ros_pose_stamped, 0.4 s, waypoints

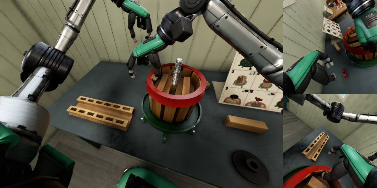R 437 153 257, -1 6 -100, -12 99 6, 66, tips 15 6 125, 24 87 126, 6 88 126, -10 40 66, -22 39 59. L 608 230 321, 0 0 -100, -42 91 0, 26, tips 14 -22 124, 24 -62 125, 7 -62 125, -10 -42 56, -21 -41 51. Base. Camera 176 35 470, 60 32 -73, 38 -92 -9
right_pose: {position: {x: 0.4367, y: 0.1528, z: 0.2574}, orientation: {x: 0.059, y: -0.998, z: -0.031, w: 0.003}}
right_gripper: {position: 0.0663}
right_thumb: {thumb_x: 0.0149, thumb_y: 0.0063, thumb_z: 0.1245}
right_index: {index_x: 0.0235, index_y: 0.0875, index_z: 0.1257}
right_middle: {middle_x: 0.0060, middle_y: 0.0876, middle_z: 0.1257}
right_ring: {ring_x: -0.0103, ring_y: 0.0403, ring_z: 0.0660}
right_little: {little_x: -0.0215, little_y: 0.0389, little_z: 0.0594}
left_pose: {position: {x: 0.6079, y: 0.2300, z: 0.3211}, orientation: {x: -0.213, y: 0.977, z: 0.002, w: 0.002}}
left_gripper: {position: 0.0257}
left_thumb: {thumb_x: 0.0144, thumb_y: -0.0217, thumb_z: 0.1240}
left_index: {index_x: 0.0241, index_y: -0.0624, index_z: 0.1250}
left_middle: {middle_x: 0.0068, middle_y: -0.0622, middle_z: 0.1250}
left_ring: {ring_x: -0.0099, ring_y: -0.0423, ring_z: 0.0560}
left_little: {little_x: -0.0212, little_y: -0.0411, little_z: 0.0513}
base: {forward: 0.0000, left: 0.0000, turn_left: 0.000}

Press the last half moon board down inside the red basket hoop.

right_pose: {position: {x: 0.4373, y: 0.1530, z: 0.2464}, orientation: {x: 0.061, y: -0.998, z: -0.031, w: 0.009}}
right_gripper: {position: 0.0660}
right_thumb: {thumb_x: 0.0152, thumb_y: 0.0067, thumb_z: 0.1245}
right_index: {index_x: 0.0235, index_y: 0.0877, index_z: 0.1257}
right_middle: {middle_x: 0.0060, middle_y: 0.0878, middle_z: 0.1258}
right_ring: {ring_x: -0.0103, ring_y: 0.0405, ring_z: 0.0654}
right_little: {little_x: -0.0214, little_y: 0.0388, little_z: 0.0593}
left_pose: {position: {x: 0.6080, y: 0.2299, z: 0.3215}, orientation: {x: -0.213, y: 0.977, z: 0.002, w: 0.002}}
left_gripper: {position: 0.0259}
left_thumb: {thumb_x: 0.0146, thumb_y: -0.0219, thumb_z: 0.1240}
left_index: {index_x: 0.0241, index_y: -0.0631, index_z: 0.1250}
left_middle: {middle_x: 0.0068, middle_y: -0.0627, middle_z: 0.1250}
left_ring: {ring_x: -0.0100, ring_y: -0.0425, ring_z: 0.0556}
left_little: {little_x: -0.0208, little_y: -0.0401, little_z: 0.0522}
base: {forward: -0.0003, left: -0.0002, turn_left: 0.000}
